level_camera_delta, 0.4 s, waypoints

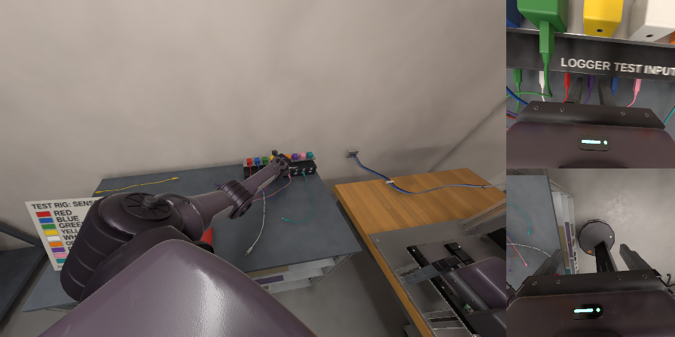R 298 346 12, 0 100 0, 24 0 -97, 110. L 121 726 645, -6 93 37, 99 0 16, 29. Base. Head 42 45. Camera 1584, 0 71 70, 100 0 0

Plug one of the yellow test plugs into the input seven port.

R500500500500500500500 L475373511502549500500 B500500500
